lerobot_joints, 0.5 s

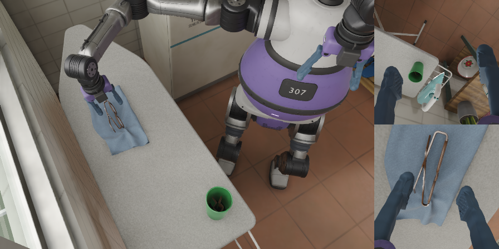R joints 84 89 -84 85 96 -98 -48, 368 -610 965, -11 12 -99, -68 71 17, 60. L joints 146 6 -105 75 -35 99 -114, 377 -10 1295, 0 0 -100, 0 100 0, 100. Torso joints 232. Camera 891 -199 1829, -51 -13 -85, -25 97 0
{"right_j1.pos": 84.1, "right_j2.pos": 89.3, "right_j3.pos": -83.7, "right_j4.pos": 84.6, "right_j5.pos": 96.4, "right_j6.pos": -97.5, "right_j7.pos": -47.8, "right_grip.pos": 60, "left_j1.pos": 145.8, "left_j2.pos": 5.6, "left_j3.pos": -104.8, "left_j4.pos": 75.1, "left_j5.pos": -34.7, "left_j6.pos": 98.5, "left_j7.pos": -113.8, "left_grip.pos": 100, "t1.pos": 232.5}

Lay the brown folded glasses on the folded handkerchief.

{"right_j1.pos": 89.6, "right_j2.pos": 94.7, "right_j3.pos": -74.5, "right_j4.pos": 97.2, "right_j5.pos": 99.8, "right_j6.pos": -111.2, "right_j7.pos": -38.5, "right_grip.pos": 60, "left_j1.pos": 145.8, "left_j2.pos": 5.6, "left_j3.pos": -104.8, "left_j4.pos": 75.1, "left_j5.pos": -34.7, "left_j6.pos": 98.5, "left_j7.pos": -113.8, "left_grip.pos": 100, "t1.pos": 232.4}
